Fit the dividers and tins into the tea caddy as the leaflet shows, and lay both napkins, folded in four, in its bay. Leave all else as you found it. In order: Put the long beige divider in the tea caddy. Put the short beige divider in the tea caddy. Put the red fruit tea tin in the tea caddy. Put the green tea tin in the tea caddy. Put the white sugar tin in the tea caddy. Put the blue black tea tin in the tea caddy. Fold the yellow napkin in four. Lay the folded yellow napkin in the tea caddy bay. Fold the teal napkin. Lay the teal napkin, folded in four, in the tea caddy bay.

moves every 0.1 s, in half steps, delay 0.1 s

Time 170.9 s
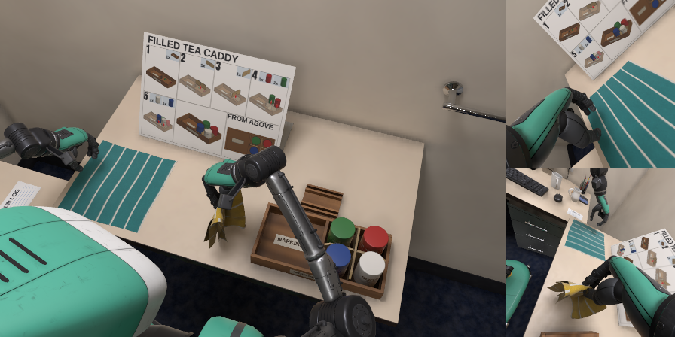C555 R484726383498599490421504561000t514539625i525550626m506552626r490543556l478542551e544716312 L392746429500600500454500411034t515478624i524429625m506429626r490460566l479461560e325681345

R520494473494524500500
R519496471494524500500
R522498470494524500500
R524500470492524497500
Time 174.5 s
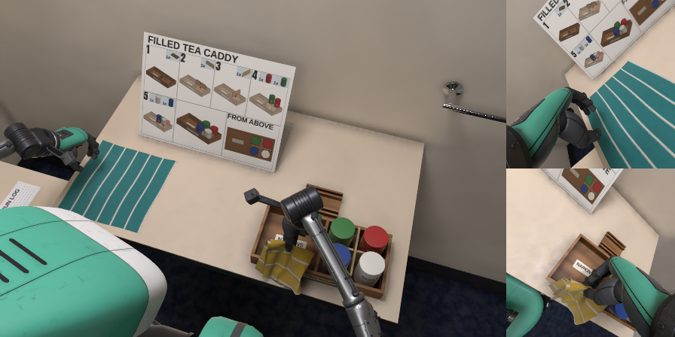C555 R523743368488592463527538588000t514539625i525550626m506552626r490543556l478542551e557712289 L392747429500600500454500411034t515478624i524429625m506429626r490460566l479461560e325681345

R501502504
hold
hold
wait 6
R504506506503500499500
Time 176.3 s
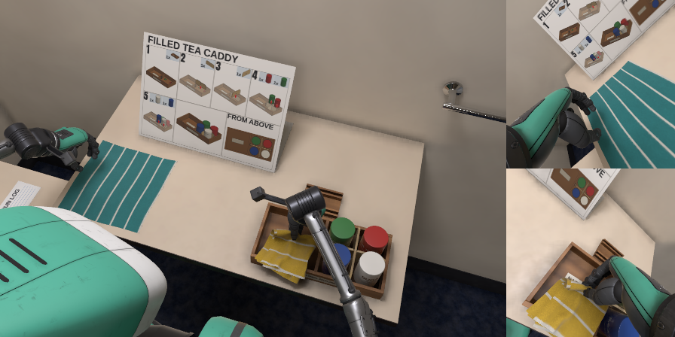C555 R527751379491596473528529592000t514539625i525550626m506552626r490543556l478542551e554715291 L392747429500600500454500411034t515478624i524429625m506429626r490460566l479461560e325681345

R509518527512500496500
R508512520510500497500
R506508513510500497500
R502504507
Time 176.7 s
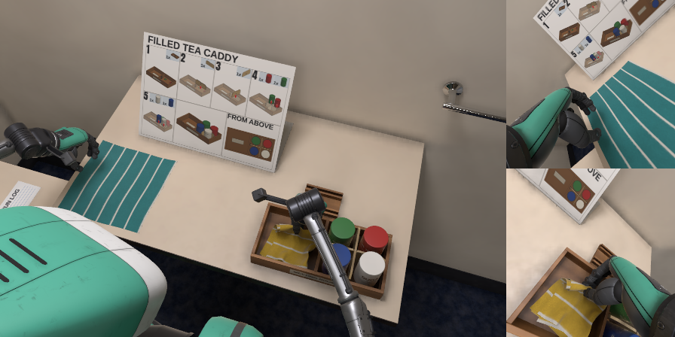C555 R529755385494598481529520594000t514539625i525550626m506552626r490543556l478542551e553716291 L392747429500600500454500411034t515478624i524429625m506429626r490460566l479461560e325681345

hold
hold
hold
R501498498503502499500t502512496i498495498m499495497l500500501
R501498498505502498500t501502498i499505500m500503499r500498504l501498502
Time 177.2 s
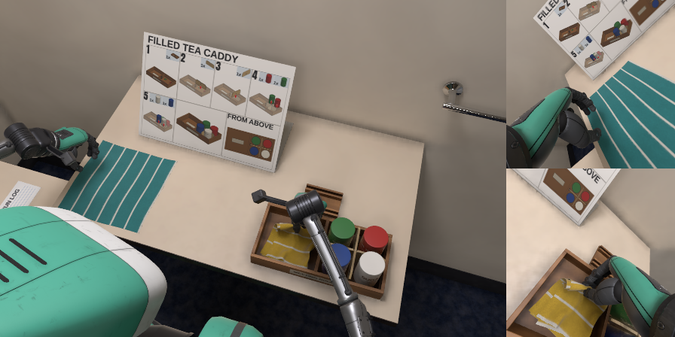C555 R529755385494598482529519594000t514539625i525550626m506553626r490543556l478542551e553717291 L392747429500600500454500411034t515478624i524429625m506429626r490460566l479461560e325681345

R501498498507500498500t501490499i500514500m500513499r500496506l501498505
R502498501510500497500t501485500i501516500m500515500r500499505l501498507
R502498501511500498500i500513499r500500503l500499506
R501498498511500498500t500493500i499506500r500500502
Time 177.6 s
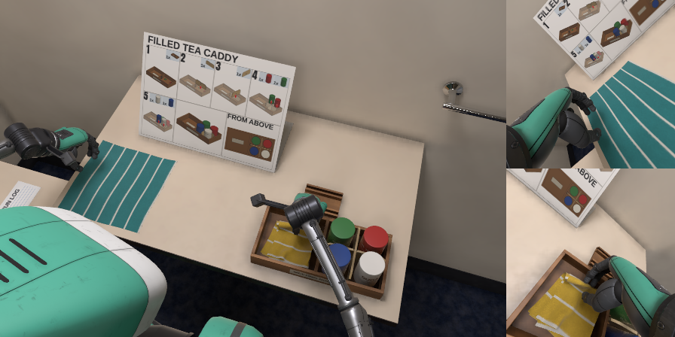C555 R529754385496599489530511595024t515527625i525566625m506567625r490541562l479539558e554716288 L392747429500600500454500411034t515478624i524429625m506429626r490460566l479461560e325681345

R499498497512500496500r500499503
R500500500512500496500r500500502
R500502500512500496500r500500502
R500500500512500496500
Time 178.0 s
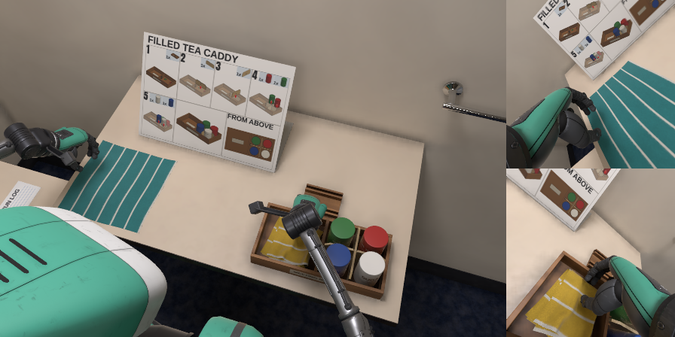C555 R530755385499600498530502595028t515525624i524568626m506568625r490540565l479539559e555716284 L392747429500600500454500411034t515478624i524429625m506429626r490460566l479461560e325681345

R500500500515502495500
R500500500515502495500
R500500500515500495500
R501498503515500495500
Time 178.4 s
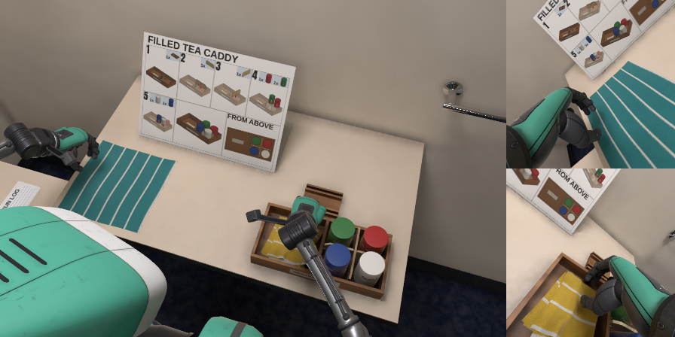C555 R530755386503600508531491595028t515525624i524568626m506568625r490540566l479539559e555716280 L392747429500600500454500411034t515478624i524429625m506429626r490460566l479461560e325681345

R501498503514500497500
R500498500514500497500e506492483
R500498500515500495500
R501500503515500495500
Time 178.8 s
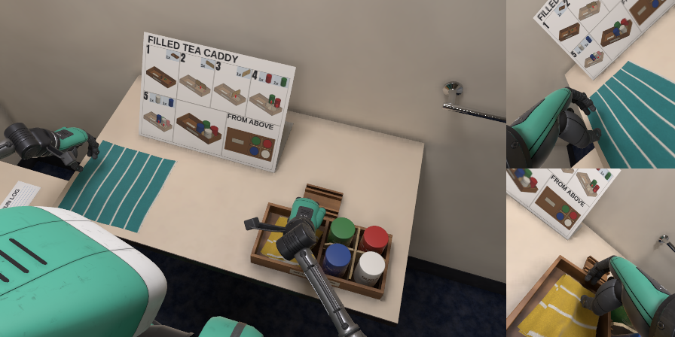C555 R530754387506598519530480593028t515525624i524568626m506568625r490540566l479539559e556715277 L392747429500600500454500411034t515478624i524429625m506429626r490460566l479461560e325681345

R501498504514500497500
R501500504514500497500
R502500505512500496500
R504500508510500497500
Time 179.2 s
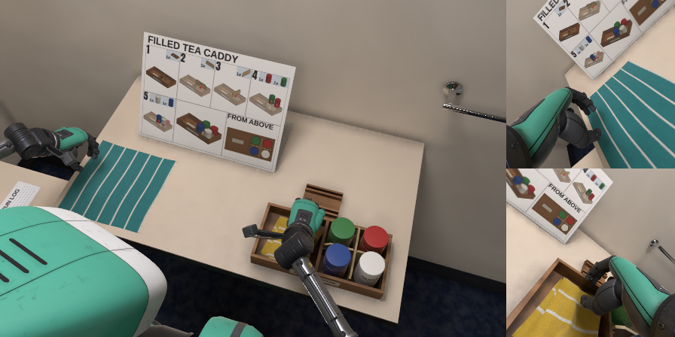C555 R530754388509595528529470591028t515525624i524568626m506568625r490540566l479539559e555716274 L392747429500600500454500411034t515478624i524429625m506429626r490460566l479461560e325681345

R505498515510500497500
R506498519510500497500
R508498520507500498500
R508498518505500498500
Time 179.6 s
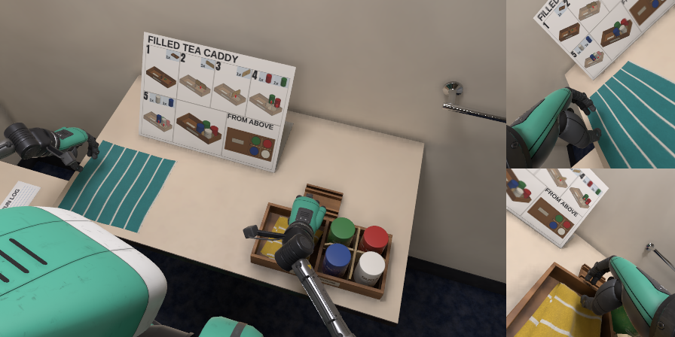C555 R532754392511593534529464589028t515525624i524568626m506568625r490540566l479539559e554718275 L392747429500600500454500411034t515478624i524429625m506429626r490460566l479461560e325681345

R505500510
hold
R500498500502500501500
R500498500
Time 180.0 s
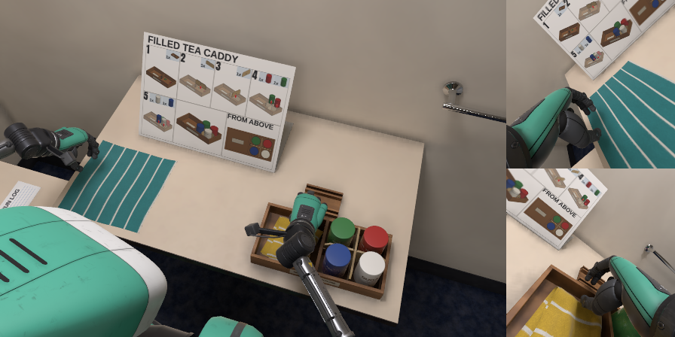C555 R532754393511593535528463588028t515525624i524568626m506568625r490540566l479539559e554719275 L392747429500600500454500411034t515478624i524429625m506429626r490460566l479461560e325681345

hold
R500498500t500498500i500503500m500503500
R499480502496500501500t500497500 L499500502
R494460504489498502500 L499502504
R480450508486496503500 L499504504500498500500
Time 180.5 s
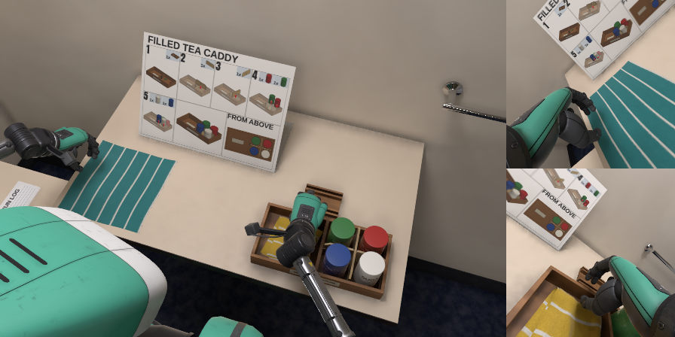C555 R532751394511593534529464589033t515523624i524571626m506571625r490540566l479539559e554717277 L391747429500600500454500411034t515478624i524429625m506429626r490460566l479461560e325681346

R462450510484496503500 L498506506
R443460511482496504500 L496506505
R428470512482496504500 L494506504
R419484513486496503500 L494506504
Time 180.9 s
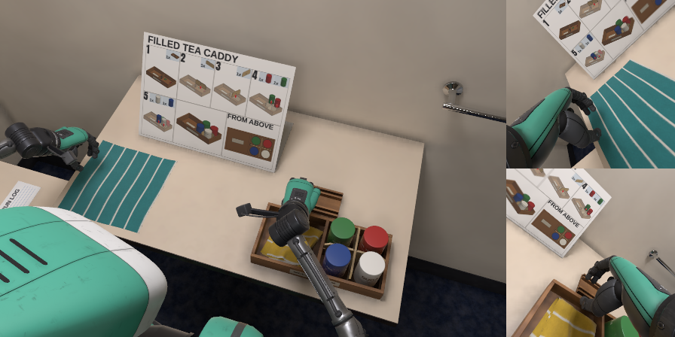C555 R523742395507597522527476593034t515522624i524571626m506571625r490540566l479539559e552719289 L391748430500600500455500411034t515478624i524429625m506429626r490460566l479461560e325681346

R414494514490496503500 L494506504
R410496519493496502500e457520565 L496508505
R407494522493496502500 L496508505
R402496524493498502500 L496510505
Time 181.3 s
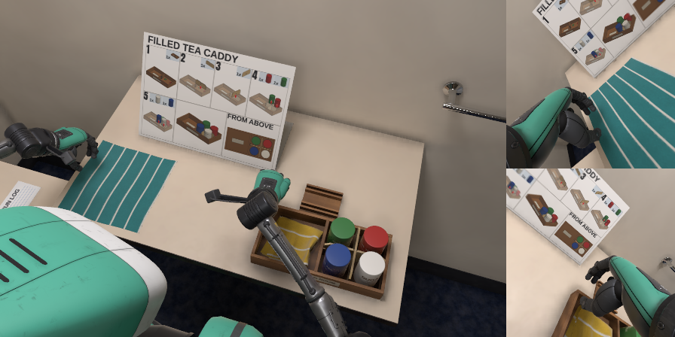C555 R504740398505599516524484596034t515522624i524571626m506571625r490540566l479539559e542724303 L390749431500600500455500411034t515478624i524429625m506429626r490460566l479461560e326682347

R398502525492498504500 L495512502
R393504525492496504500 L497512503
R392506527493496502500e429500568 L497510501500498500500
R394508528493496502500 L497510501
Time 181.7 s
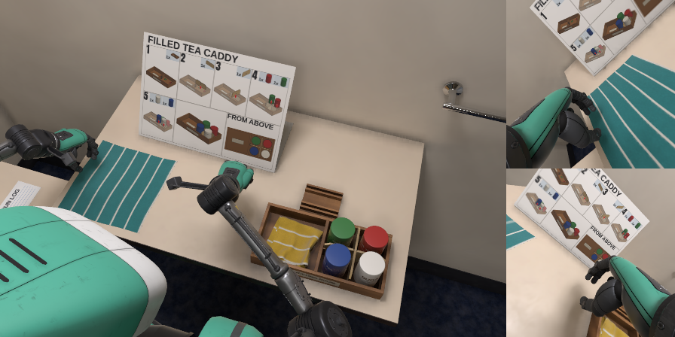C555 R482741404503599510522490597034t515522624i524571626m506571625r490540566l479539559e528726318 L389752432500600500455500411034t515478624i524429625m506429626r490460566l479461560e326682347

R398506529493496502500 L500510500
R401506528493496502500 L501510498
R404506525493498502500 L501510496
R404512519495498502500 L501510498
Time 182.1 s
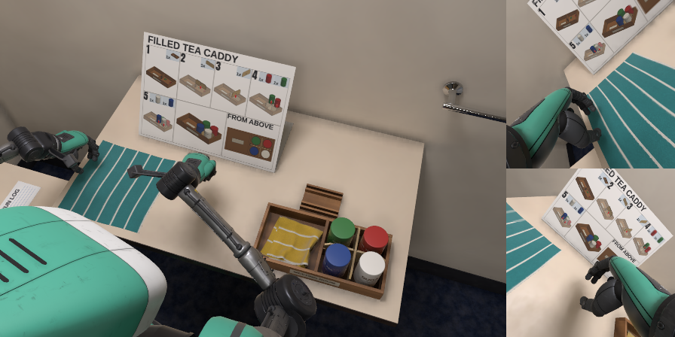C555 R460743410502600504520496598034t515522624i524571626m506571625r490540566l479539559e511724329 L389754432500600500456500410034t515478624i524429625m506429626r490460566l479461560e326683347

R405518517497498503500e440478536 L500510500
R414526516e457466538 L500510500
R426528516499500502500e466460535 L500508500
R442534513e472468526 L500506500
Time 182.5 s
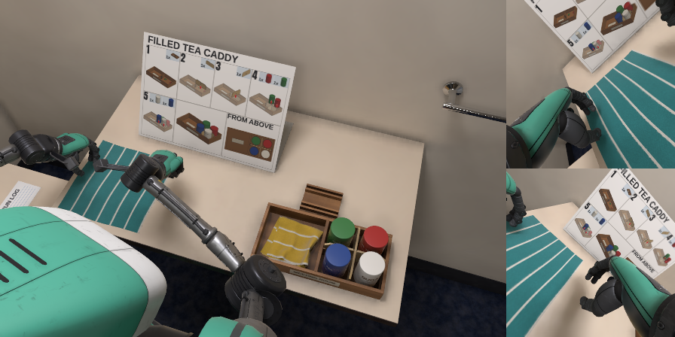C555 R443746413501600501519499598034t515522624i524571626m506571625r490540566l479539559e502720335 L389756432500600500456500410034t515478624i524429625m506429626r490460566l479461560e326684348

R457538512499500502500e477476517 L498506499
R471544509e485484512 L498506499
R483544507e493488508
R493530502 L501502498
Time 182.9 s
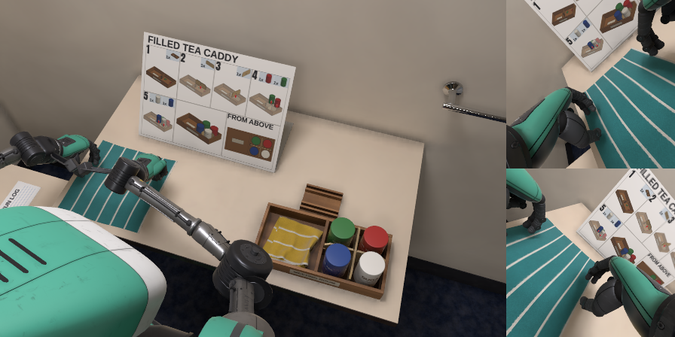C555 R433754415501600500519500598034t515522624i524571626m506571625r490540566l479539559e496714339 L389758432500600500456500410034t515478624i524429625m506429626r490460566l479461560e326684348

hold
hold
hold
R497506501e499494504 L500506500
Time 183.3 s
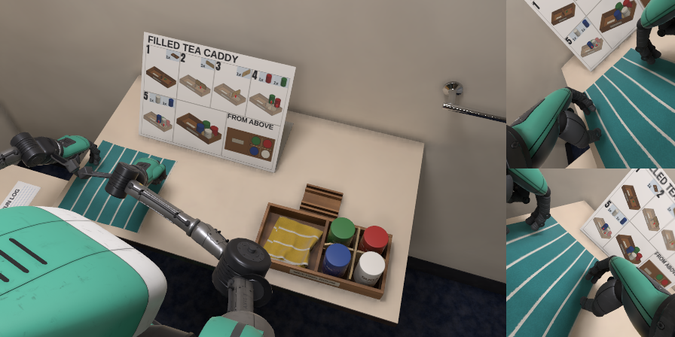C555 R432758416500600500519500598034t515522624i524571626m506571625r490540566l479539559e496714340 L389758432500600500456500410034t515478624i524429625m506429626r490460566l479461560e326684348

R495514502 L498514499
R493518502497498501500e496492505 L499520496500502500500
R494518500 L500520494
R497510501500500500500 L499512496
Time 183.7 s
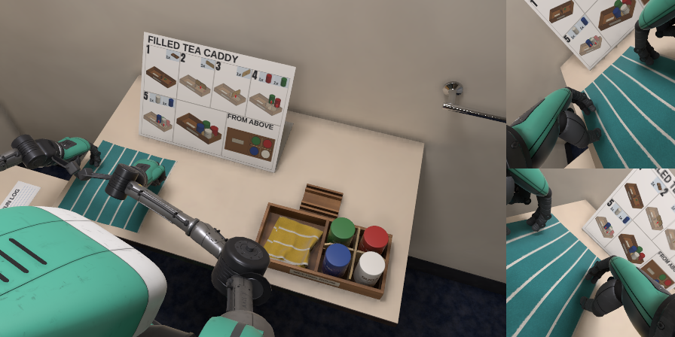C555 R431761416500600499519501598034t515522624i524571626m506571625r490540566l479539559e495713340 L389761431500600500455500411034t515478624i524429625m506429626r490460566l479461560e327684348

hold
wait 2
R500500500 L500500500
R500504500 L500502500
L500504500
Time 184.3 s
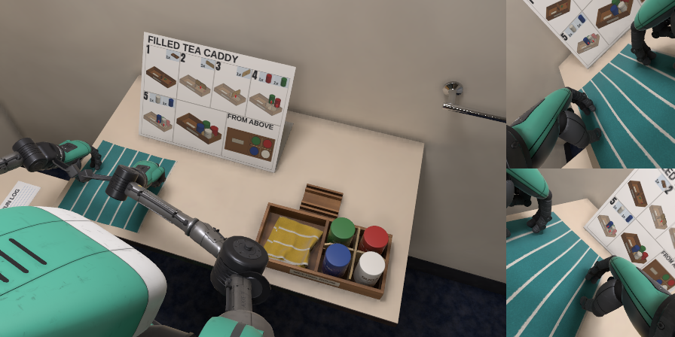C555 R430762416500600499519501598034t515522624i524571626m506571625r490540566l479539559e495713340 L388762431500600500455500411034t515478624i524429625m506429626r490460566l479461560e327685348

R501506498 L501506498
R500506500 L503506499
R500506500 L502506501
L500506500
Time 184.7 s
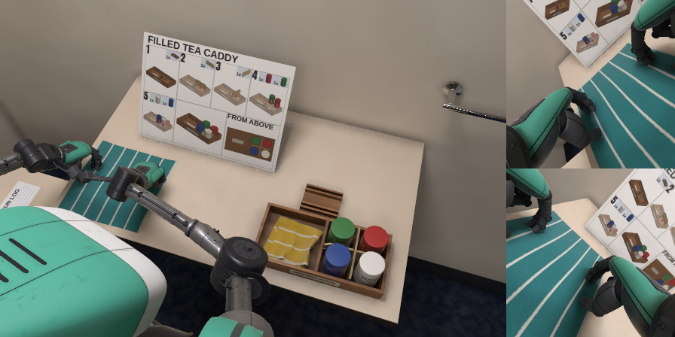C555 R430763416500600500519500598034t515522624i524571625m506571625r490540566l479539559e495713340 L389763431500600500455500411034t515478624i524429625m506429625r490460566l479461560e327685348

L498506499500500500500
R500506500
hold
L500508500i500499500m500499500
Lt500499500
Rm501500500 Lt500499500
Rt500505500i500495500m500495500 L500506500t500495500i500504500m500504500
hold
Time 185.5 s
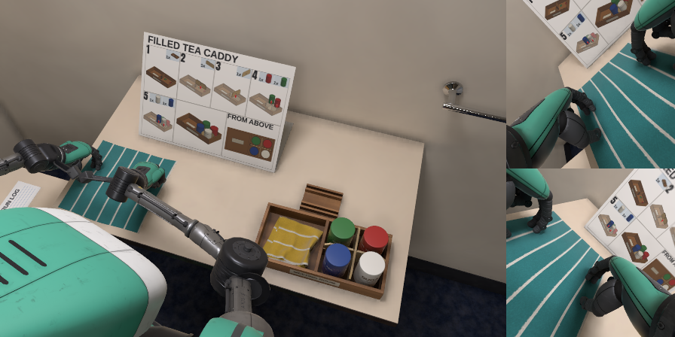C555 R430763416500600500519500598034t515522624i524571626m506571625r490540566l479539559e495713340 L389763431500600500455500411034t515478624i524429625m506429625r490460566l479461560e327685348

R500508500t500505500i500494500m500495500 Lt500495500i500504500m500505500
Rt500504500i500495500m500495500 Lt500495500i500504500m500505500
R500506500t500504500i500495500m500495500 Lt500495500i500504500m500505500
Rt500504500i500495500m500495500 Lt500495500i500504500m500505500
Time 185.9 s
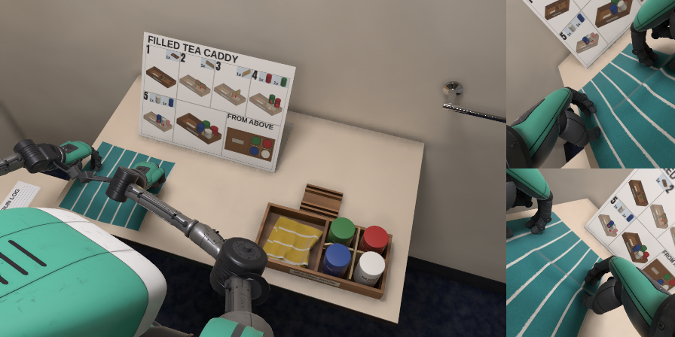C555 R430763416500600500519500598021t515528624i524564625m506564625r490540566l479539559e495713340 L389763431500600500455500411024t515474625i524435625m506435625r490460566l479461560e327685348

Rt500504500i500495500m500495500 Lt500494500i500504500m500505500
Rt500504500i500495500m500495500 Lt500493499i500504500m500505500
Rt500504500i500495500m500495500 Lt500493499i500505500m500505500
Rt500504500i500495500m500495500 L497506501t501493499i500505500m500505500
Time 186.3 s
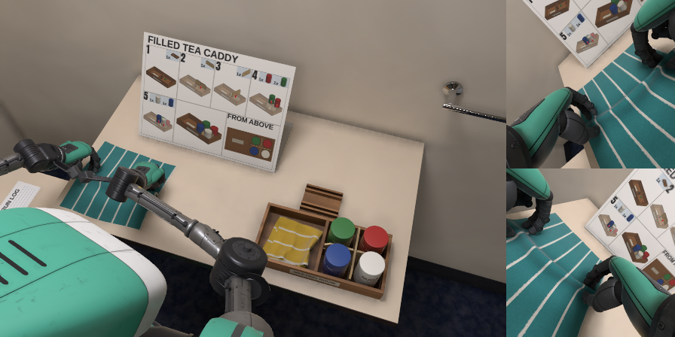C555 R430763416500600500519500598011t515532624i524558625m506558625r490540566l479539559e495713340 L389763431500600500455500411016t514471625i524439625m506441625r490460566l479461560e327685348

Rt500504500i500495500m500495500 Li500505500m500505500
Rt500504500i500495500m500495500 Lt500496500i500505500m500505500
Rt500504500i500495499m500495500 Lt500497500i500505500m500505500
Rt500505500i500495499m500495500 Lt500496500i500505500m500505500
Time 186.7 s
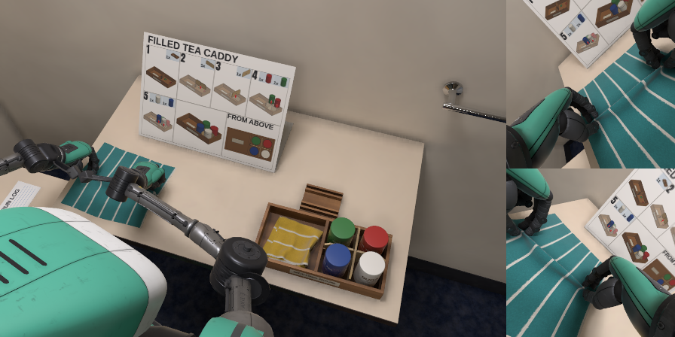C555 R430763416500600500519500598000t515537625i524551626m506551625r490540566l479539559e495713340 L389763431500600500455500411002t515464624i524446625m506448625r490460566l479461560e327685348

L500506500t500496500i500505500m500505500
Rt500507498m500497498 L500508500t500496500i500505499
Rt501512496i497493497m499494497r500501498l500501498 Lt500494500
Rt501515495i497492497m499493496r500500497l501500497 Lt500495498
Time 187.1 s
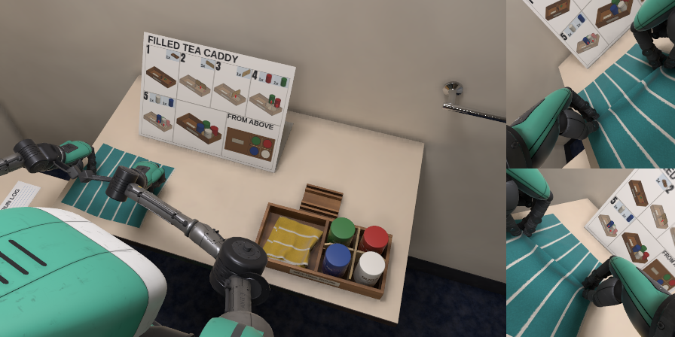C555 R430763416500600500519500598000t515537625i525550626m507549626r490540566l479539559e494713340 L389763431500600501455501411000t515463625i524451625m506452626r490460566l479461560e327685348

Rr500500497l501501497 Lt501489497i498505498m499505497r500500498l500499498
Rr500500497l501501498 Lt501485495i497507497m499507496r500500497l501500497
Rr500500497l500500498 Ll501500497
R500500500r500500497l500500498 L498502499r500500497l501499497
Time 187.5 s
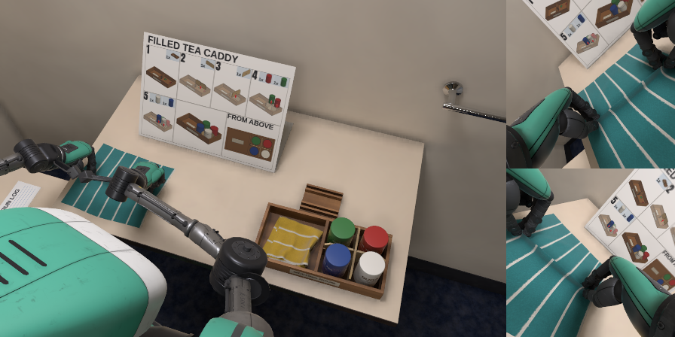C555 R430763416500600500519500598000t515537625i525550626m507549626r490540562l479540556e494713340 L389763431500600501455500411000t515462625i524452625m506452626r490460564l479461558e327685348

R498488499r500500497l500500498e509484510 L500488500r500500497l501500498
R498474499r500501497l500501498e513468517 L500472500l500500498
R498460499l500501498e512462519 L501460498r500499497l500500498
R500452500r500501498l500501498e512458519 L501452496l500500498
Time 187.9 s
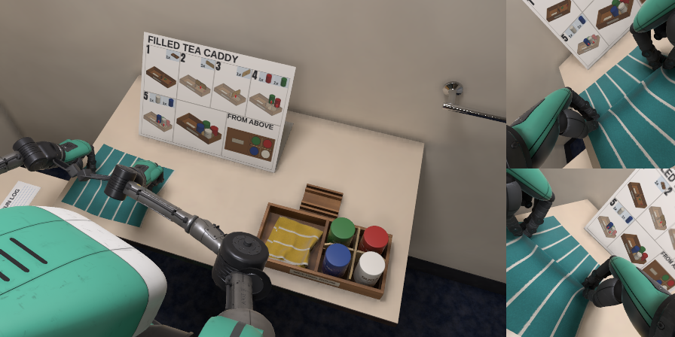C555 R430760416500600500519500598000t515538625i525549625m507549626r490541558l479541553e496708343 L389760431500600500455500411000t515462625i524451625m506451626r490460561l479460554e326684347

R504448501500498500500e515456518 L501450496500498500500r500499497l500499498
R505446504r500501499l500501499e517450519 L502444501l500499498
R506444506500498500500e515446518 L504440501497498501500r500499498
R510442508500498500500r499501499e514448516 L504440499497498501500l500499499
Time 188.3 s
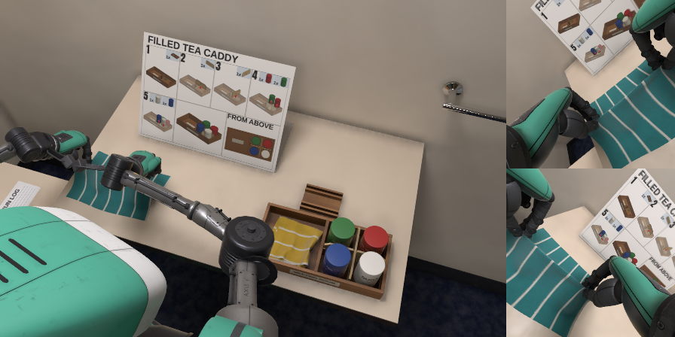C555 R430749417500600500518500598000t515538625i524549625m507549626r490542557l478542551e500698347 L389749431500600500456500410000t515462625i524451625m506451626r490459557l478459552e325681346

R509438510r499501499e514448514 L504440499500498500500r500499499
R520442509500498500500 L516444502r500499499
R535446508 L537452505r500499499
R552456508r500501500 L554460509
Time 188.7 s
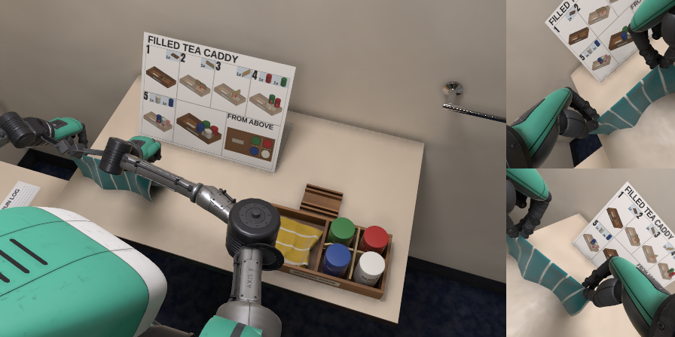C555 R433738418500600500517500599000t515538625i524549625m507549626r490542556l478542551e502690349 L391738430500600500457500410000t515462625i524451625m506451626r490458556l478459551e325680346

R565474509 L565478509
R571486509 L569488510
R572494507501500498500 L572494507503498499500
R573498505503500499500 L575496506
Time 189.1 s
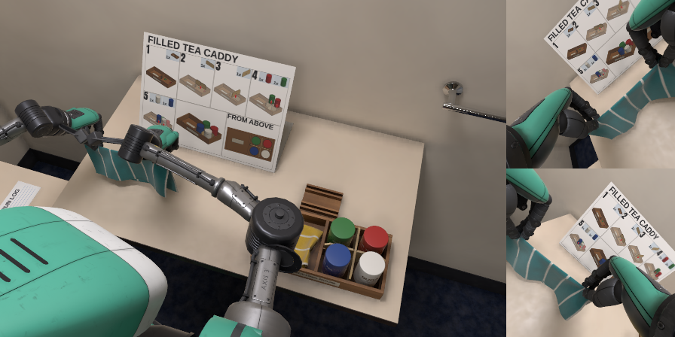C555 R447731420500600501516499599000t515538625i524549625m507549626r490543556l478542551e516689346 L406732433500600500457500410000t515462625i524451625m506451626r490457556l478459551e332684356

R575498504 L577498504503500499500
R576500502503500499500 L578500503504502499500e543510541
R572502501 L575500499
R568502499 L571500498503500499500
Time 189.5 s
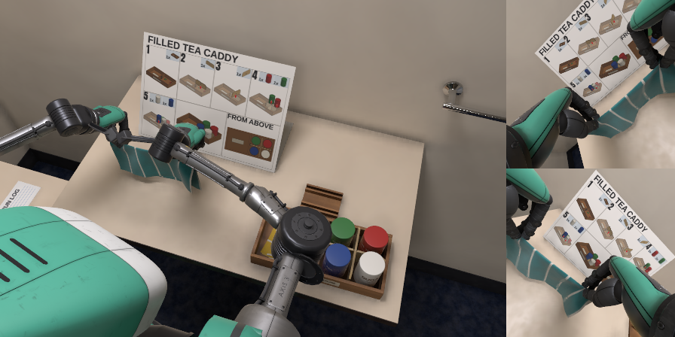C555 R461731421501600502516497599000t515538625i524549625m507549626r490543556l478542551e525689343 L420732434500600502457502410000t515462625i524451625m506451626r490457556l478459551e338686363

R564504500502500501500 L566502498503500499500
R561502501503500499500e543496475 L564500500
R559502500503500499500 L561500501503500499500
R558504498 L559502500
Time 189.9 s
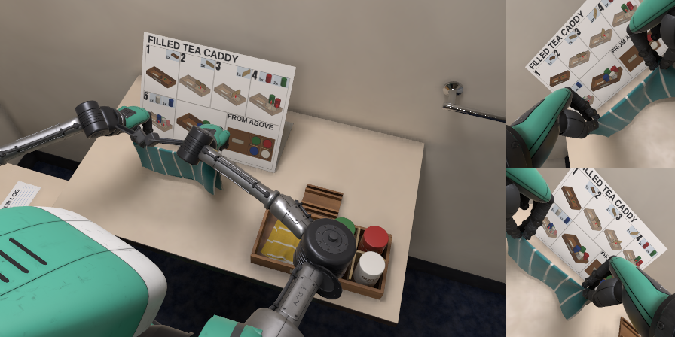C555 R475732421501600504516496599000t515538625i524549625m507549626r490543556l478542551e534689337 L434732434501600503457503410000t515462625i524451625m506451626r490457556l478459551e348689370

R554508496503500499500 L556506499503500499500
R550506497 L550508497504500499500
R547506500 L542510496e531502513
R540508500 L536508496
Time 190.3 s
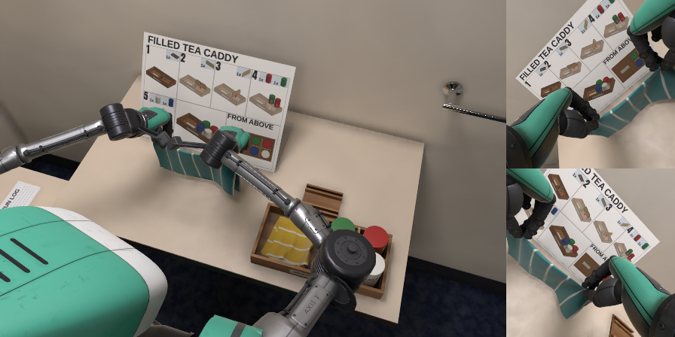C555 R488733421502600506516494598000t515538625i524549625m507549626r490543556l478542551e543690331 L448733434501600505457505410000t515462625i524451625m506451626r490457556l478459551e358691375

R534508500502500501500 L530506498503500499500
R524508498 L522506499
R513502500 L511502500
hold
